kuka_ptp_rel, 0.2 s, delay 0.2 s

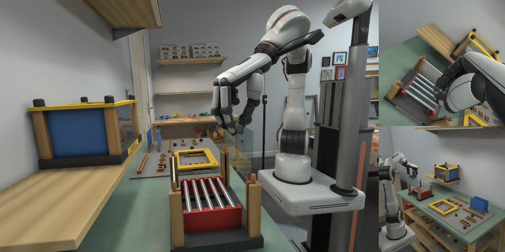R joints -52 -9 98 -53 75 33, 448 347 246, 7 0 -100, 99 11 7, 0, tips 21 55 176, 33 76 178, 8 74 177, -15 61 79, -31 60 72. Torso joints 356. Base. Camera 599 813 342, -7 -98 -18, -100 8 -5

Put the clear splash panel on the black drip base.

PTP_REL {A1 -0.01, A2 -0.02, A3 0.77, A4 0.06, A5 -0.78, A6 0.73}
